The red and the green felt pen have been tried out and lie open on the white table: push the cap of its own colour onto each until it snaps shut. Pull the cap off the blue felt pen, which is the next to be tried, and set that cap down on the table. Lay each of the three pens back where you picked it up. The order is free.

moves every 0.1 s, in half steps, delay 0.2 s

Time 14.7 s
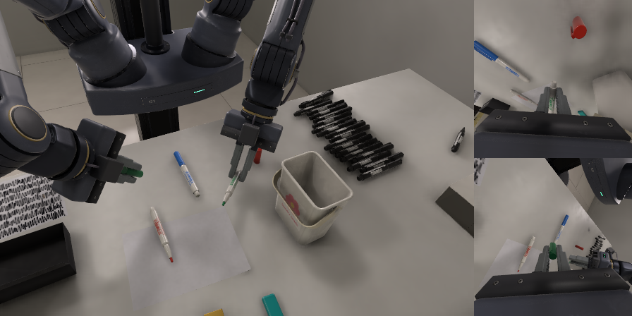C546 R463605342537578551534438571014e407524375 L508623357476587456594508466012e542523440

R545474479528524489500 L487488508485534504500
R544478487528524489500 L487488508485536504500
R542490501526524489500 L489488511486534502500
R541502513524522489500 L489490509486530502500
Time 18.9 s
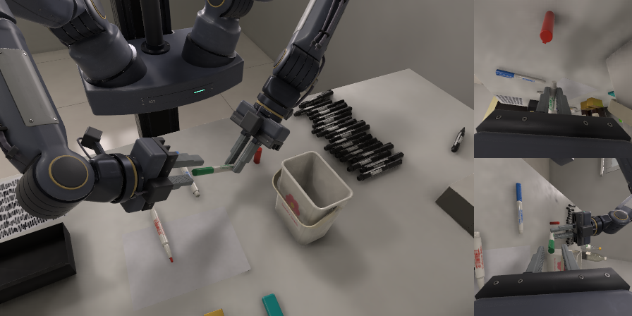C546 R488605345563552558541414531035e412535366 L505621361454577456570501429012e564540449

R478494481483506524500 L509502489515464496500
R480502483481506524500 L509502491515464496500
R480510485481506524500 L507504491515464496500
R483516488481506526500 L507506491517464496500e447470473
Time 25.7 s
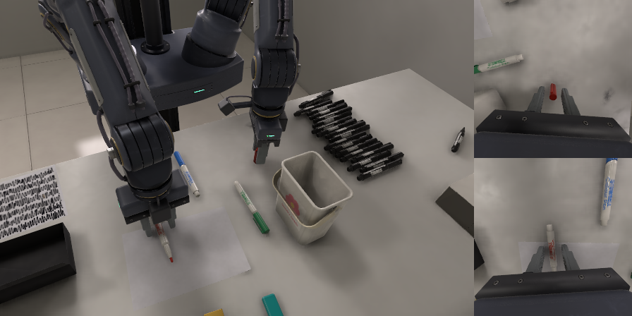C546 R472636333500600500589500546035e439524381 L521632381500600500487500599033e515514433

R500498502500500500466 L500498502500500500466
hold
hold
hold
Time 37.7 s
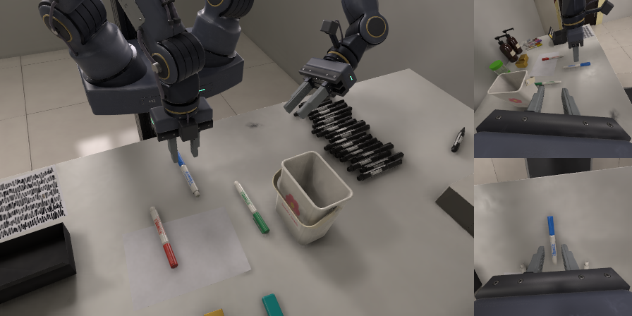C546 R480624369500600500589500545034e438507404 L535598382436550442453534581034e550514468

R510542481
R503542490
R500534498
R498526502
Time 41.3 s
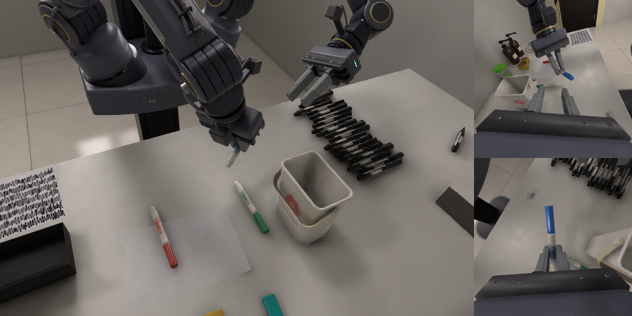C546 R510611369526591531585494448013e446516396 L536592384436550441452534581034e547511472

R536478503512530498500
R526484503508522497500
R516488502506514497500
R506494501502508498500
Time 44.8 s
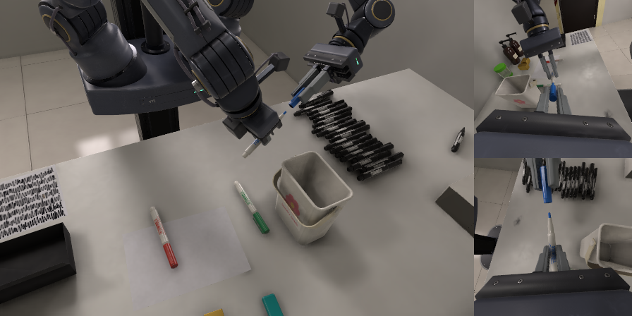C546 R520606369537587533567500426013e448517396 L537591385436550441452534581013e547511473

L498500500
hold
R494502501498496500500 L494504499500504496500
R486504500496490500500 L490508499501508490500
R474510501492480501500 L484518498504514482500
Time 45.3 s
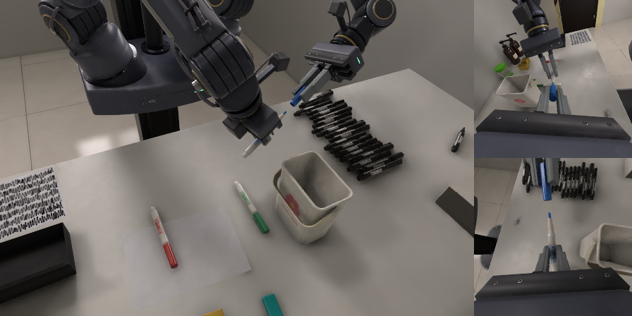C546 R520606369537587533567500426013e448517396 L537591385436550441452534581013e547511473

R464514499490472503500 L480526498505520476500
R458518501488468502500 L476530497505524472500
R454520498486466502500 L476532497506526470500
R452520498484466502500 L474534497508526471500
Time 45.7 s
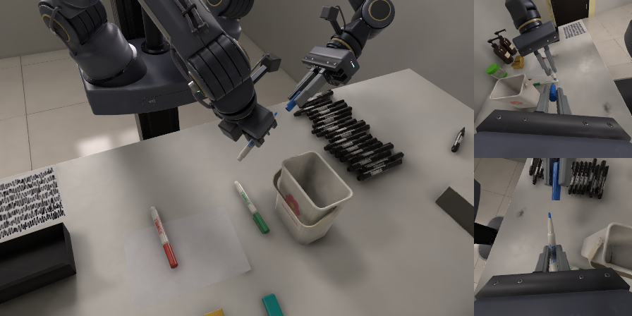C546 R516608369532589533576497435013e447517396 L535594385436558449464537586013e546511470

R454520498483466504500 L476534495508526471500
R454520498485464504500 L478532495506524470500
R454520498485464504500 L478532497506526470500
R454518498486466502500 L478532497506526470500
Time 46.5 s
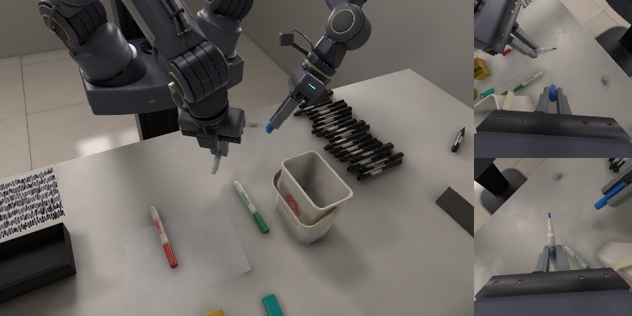C546 R498617368514596525598491481013e443514396 L526609383452585476513533593013e540511458

R458518497486466502500e491494505 L484528496506526470500
R462518495486464502500 L486528496506526470500
R468520496484464502500 L488528497506524470500
R472526498483466504500 L490534499506524470500
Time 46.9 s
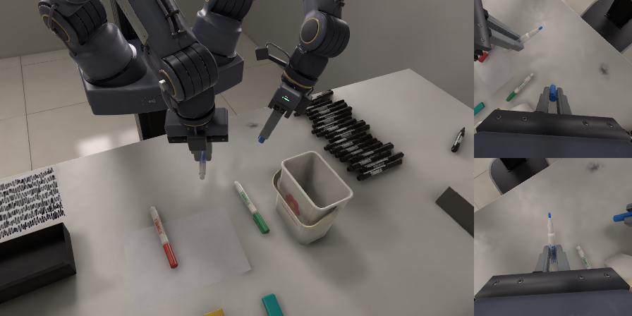C546 R489621367506598517599492507013e441512398 L523615382468594488536524590013e534511450

R474534499483466504500 L492540501508526471500
R482538498486468502500 L498540502505526472500
R492536497488470502500 L504536502505522474500
R498534498492480501500 L504532502504514482500e481514471
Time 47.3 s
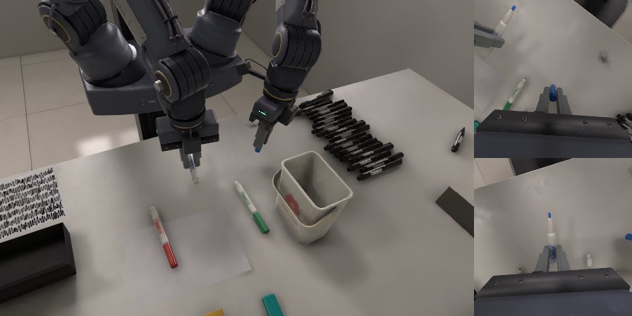C546 R482628366501600505594497535013e442512399 L521623381489599497558508581013e524513440

R500532500496490501500 L502530502501508490500
R500524502498498500500 L500524502
R500516502498500500514 L500518502500500500521
R498508502500500500511
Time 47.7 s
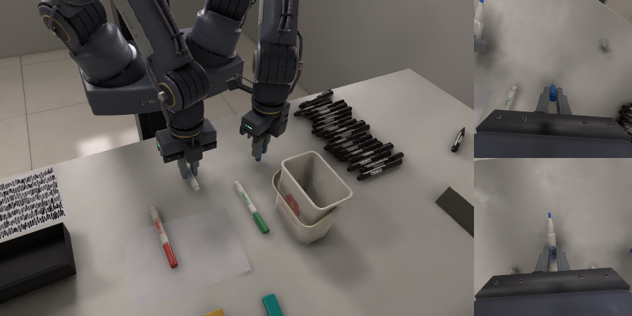C546 R482635366499600500588500547013e446515397 L521630381500600500566500575013e521515435

R498502500500500500500
hold
hold
R500498502
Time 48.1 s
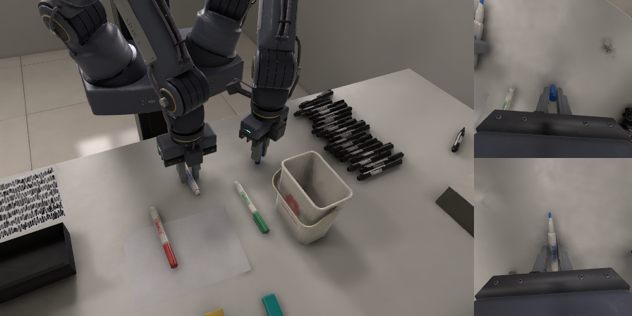C546 R482636366500600500588500547026e446515397 L521632381500600500566500575013e522516435

L498498502
hold
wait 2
R500488502 L500488502
R500474502 L500476502
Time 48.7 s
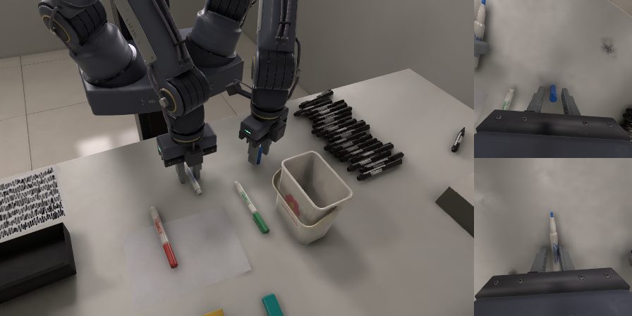C546 R482636366500600500589500546024e446515397 L521632381500600500566500576034e522516434

R498452502 L498452502
R496432503500500500536 L500432504500500500526
R487416508 L500416516
R478412513 L501412526
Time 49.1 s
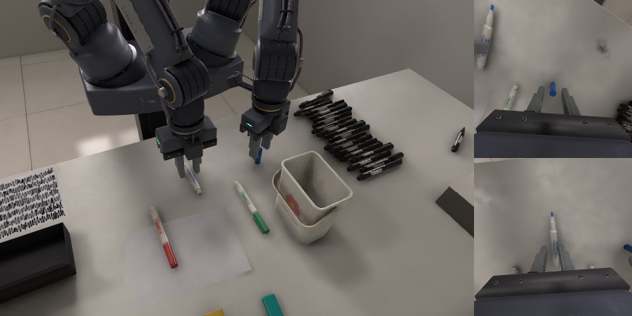C546 R482630366500600500589500546024e444513399 L521626381500600500565500576034e521514437

R474418517 L500418530
R476428515 L500426528
R482446512 L499446522
R489466509 L500466514
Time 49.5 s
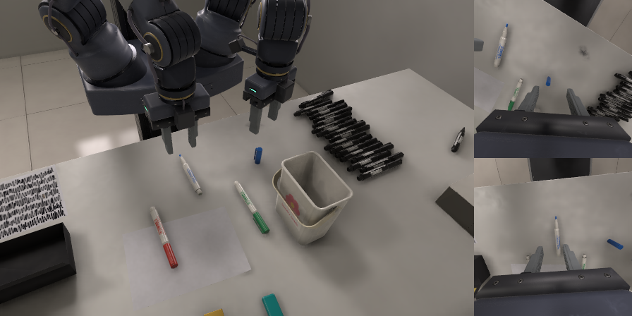C546 R478612368500600500588500547046e432505406 L522608386500600500566500576060e521506449

R496484503 L499484506
R498494502
hold
L500500502
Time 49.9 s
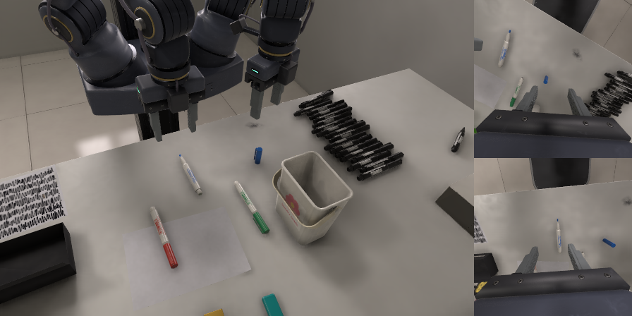C546 R476606370500600500589500546060e426502409 L522602388500600500566500576060e521503456

hold
hold
hold
hold
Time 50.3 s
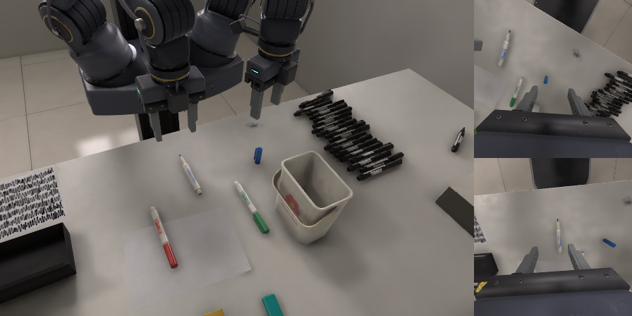C546 R476606370500600500589500546060e426502409 L522602388500600500566500576060e521503456

hold
hold
hold
hold
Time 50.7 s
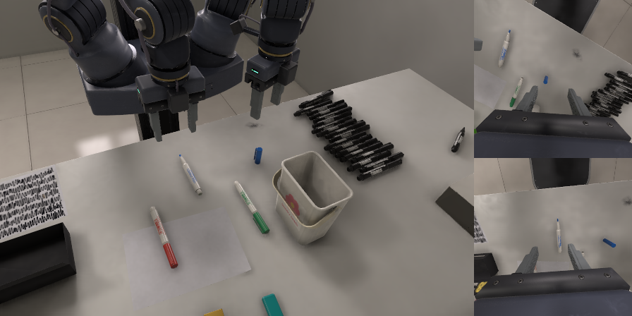C546 R476606370500600500589500547060e426502409 L522602388500600500566500576060e521503456

done
